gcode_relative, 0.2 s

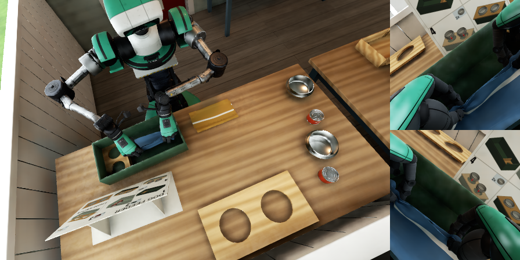R 576 -228 845, -4 16 -99, 97 24 0, 0, tips 17 43 123, 24 57 125, 6 55 124, -10 42 58, -22 41 52. L 565 -80 843, -2 -15 -99, -99 11 0, 0, tips 17 -41 124, 24 -56 126, 6 -54 124, -10 -42 57, -22 -41 52. Base. Camera 1011 2 1733, -43 7 -90, 35 93 -10

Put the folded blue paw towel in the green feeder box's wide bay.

T1 G91 G1 X3.3 Y0.2 Z-0.6 A0.0 B0.0 C0.0 S9.5
T1 M100 (thumb) -1.0 -8.1 2.0
T1 M100 (index) 0.2 4.0 1.0
T1 M100 (middle) 1.1 4.1 2.0
T1 M100 (ring) 0.1 -0.2 3.1
T1 M100 (little) -1.0 -0.8 3.1
T2 G91 G1 X2.3 Y0.1 Z-0.7 A0.0 B0.0 C0.0 S8.2
T2 M100 (thumb) 0.0 9.0 2.0
T2 M100 (index) 0.7 -4.1 1.0
T2 M100 (middle) 0.1 -4.3 1.8
T2 M100 (ring) 0.1 1.0 2.8
T2 M100 (little) -0.1 1.8 5.1
